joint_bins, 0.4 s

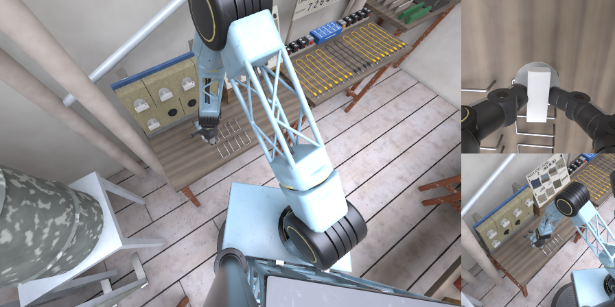R joints -40 50 3 120 31 -7 -27, 506 412 106, 21 17 -96, 76 59 27, 16, tips 0 -21 175, 30 97 176, 0 18 177, -30 96 176. Torso joints 637. Base. Camera 0 212 1015, 41 6 -91, 14 -99 0

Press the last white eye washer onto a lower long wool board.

170 136 156 145 62 56 159 1 128 128 128 128 127 128 128 128 128 128 126 129 128 128 128 128
